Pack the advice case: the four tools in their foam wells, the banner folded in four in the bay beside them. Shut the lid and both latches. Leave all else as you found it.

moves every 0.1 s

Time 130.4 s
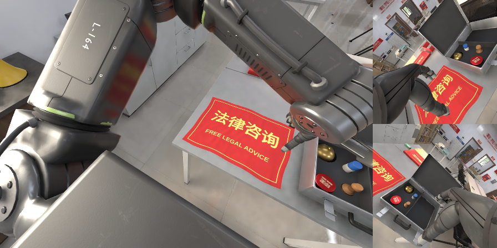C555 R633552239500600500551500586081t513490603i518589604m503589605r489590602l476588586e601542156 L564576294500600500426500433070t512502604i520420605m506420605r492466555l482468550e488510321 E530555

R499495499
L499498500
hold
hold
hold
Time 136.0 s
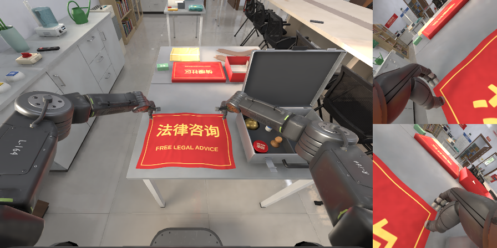C550 R550642385500600500501500600033t513517605i518562605m503562606r490563602l477564591e586578298 L455643387500600501498501400033t513483604i520438605m505438605r492466556l482467550e420561307 E500550

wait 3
R500498498 L501499498
L501499497
R500498498
hold
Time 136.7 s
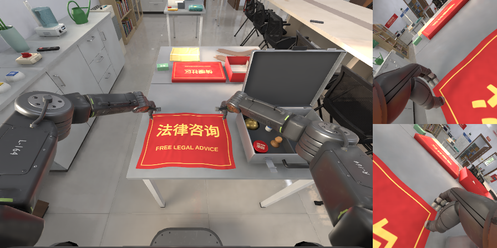C550 R550642385500600500502500600033t513517605i518562605m503562606r490563602l477564591e586578298 L455643387501600501498501400033t513483604i520438605m505438605r492466556l482467550e420561307 E500550

hold
hold
R500501499 L500501498
R500505499 L500504497
R500507499 L500506497
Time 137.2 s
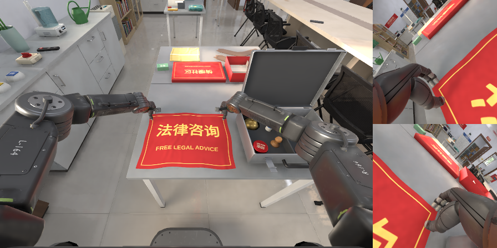C550 R550643385500600500502500600033t513517605i518562605m503562606r490563602l477564591e586578298 L455643386501600501498501400033t513483604i520438605m505438605r492466556l482467550e420561307 E500550

hold
R499503499 L500503498
R499502499 L500502499
R499502499
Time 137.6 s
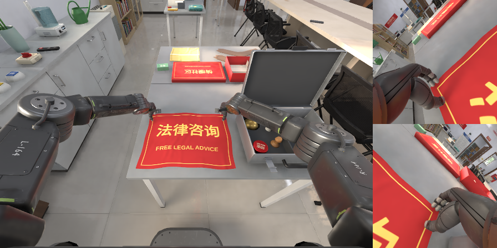C550 R550645385500600500502500600033t513517605i518562605m503562606r490563602l477564591e585579298 L455645386501600501498501400033t513483604i520438605m505438605r492466556l482467550e420562307 E500550

R500502499 L500502499
hold
R500501499 L500502498
R500501499
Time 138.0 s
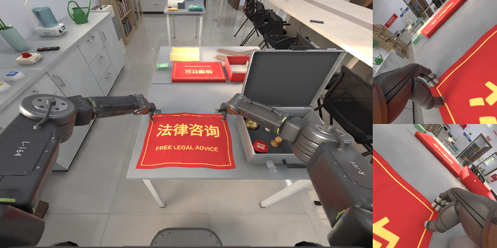C550 R549645385500600500501500600032t513517605i518562605m503561605r490563602l477564591e585579298 L455645386501600501498501400033t513483604i520438605m505438605r492466556l482467550e421563307 E500550

hold
Rm500501500
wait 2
Rt500506500i500496500m500495500r500495500l500494500 Lt500495500i500505500m500505500
L500501499
R500501499t500506500i500496500m500495500r500495500l500494500 Li500505500m500505500
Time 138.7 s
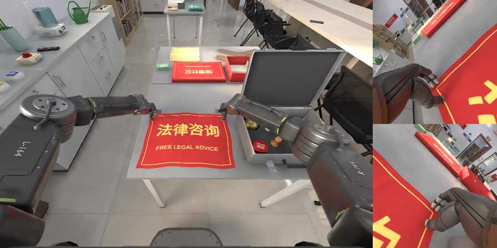C550 R550645386500600500502500600026t513520605i518559605m503558605r490559602l477560591e584579299 L455646386501600501498501400026t513480604i520441605m506441605r492466556l482467550e421563307 E500550

Rt500506499i500496500m500495500r500495500l500495500 Lt500496500i500505500m500505500
Ri500496500m500495500r500495500l500495500 L500501498i500505500m500505500
Rt500505500i500496500m500495500r500494500l500495500 Lt500496500i500505500m500505500
Ri500496500m500495500r500494500l500495500 Lt500496500i500505500m500505500
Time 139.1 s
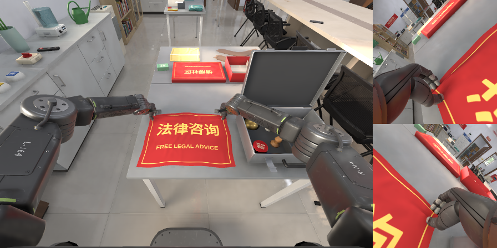C550 R550646386500600500501500600016t513525604i518555605m504552605r490553602l476554592e584579299 L455646386501600501498501400017t513477604i520446605m506447605r492466556l482467550e421563307 E500550

Rt500504500i500496500m500495500r500494500l501495500 Lt500496500i500505500m500505500
Rt500505500i500496500m500495500r500494500l501495500 Lt500496500i500505500m500505500
Rt500506500i500496500m500495500r500494500l500495500 Lt500496500i500506500m500505500
Rt500506500i500496500m500495500r500494500l500495500 Lt500495500i500506500m500505500
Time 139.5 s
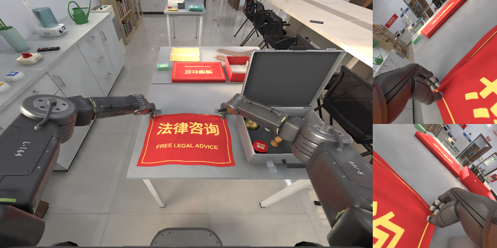C550 R549646386500600500501500600008t513528605i517551605m504547605r490546603l477548592e584579299 L455646387501600501498501400008t513473605i520451606m506452605r492466556l482467550e421563307 E500550

Rt500506499i500495500m500495500r500494500l500495500 Lt500495500i500506500m500505500
Rt500507500i500495500m500495500r500494499l500495500 Lt500495500i500506499m500505500
Rt499507500i500495500m500494500l500495500 Lt500495500i500506498m500505500
Ri500494499 Lt500493499m499506499
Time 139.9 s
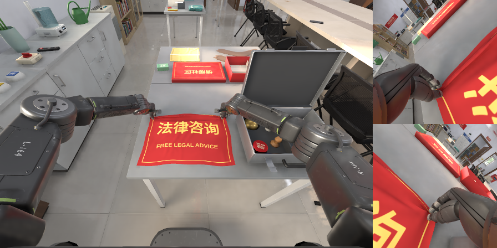C550 R549645386500600500501500600000t513532606i518546606m503543606r489538602l476541592e584579299 L455645387501600501498501400000t513470605i521458605m506457606r492466556l482467550e421563307 E500550

Rt500503499i500493499m500498499 Lt500493498i498503499m499504498
Rt500503498i500493498 Lt501483494i497507498m499508496r500500498l500500498
Rt500511497i500497499m500496498 Lt502476489i496511495m498512493
Rt501522493i499494497m500494497 Lt502474488i496512494r500500497l501500498
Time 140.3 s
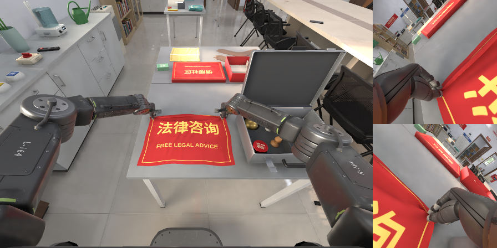C550 R549645386500600500501500600000t513530606i518542605m503542606r489538602l477539592e584579299 L455645387501600501498501400000t513469606i521459605m506458606r492466555l482467549e421563307 E500550

Rt502531489i499491496m501492496 Lt502472488m497513493l501500498
R501499497t503533487i499488495m501491496 L499498497t502472488r500500498
R501493494 L499493496499499501500i498511495r500500498l500500498
R501485491501500500500 L498485492r500500498l500500498
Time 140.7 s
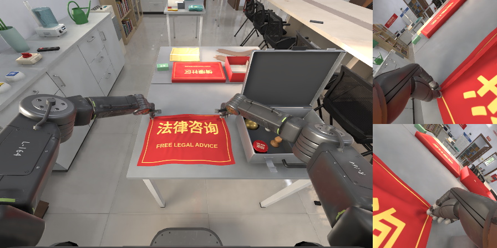C550 R549645385500600500501500600000t512541604i521538604m502538605r489538602l477539592e585579299 L455645386500600501498501400000t511470605i517461604m506459606r492466552l483467547e420563307 E500550

R501477486502500499500t504520490 L498477488501500500500r500500498
R501472482503500500500t504517491 L498472483503500500500r500500498l500500498
R501471479504500500500 L499471480504500500500r499500498
R500472478505500500500 L499472478505500500500r499500498l500499498
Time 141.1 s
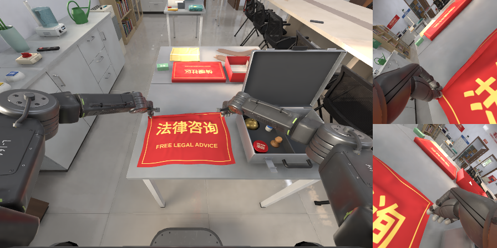C550 R550637380500600503502497600000t512548602i521538604m503535603r489538602l477539592e592576295 L455638382500600503499503400000t512470605i519461604m506460606r492466549l482467544e414557305 E500550

R500474477505500500500 L500474477505500500500r500499498
R499476475506500500500t501489503i496503501m500507502r500504500l500504500 L500476475506500500500e479486489
R499478474506500500500 L500477473506500500500r500499499l500499499
R499479472507500500500 L500478471507500500500r500499499
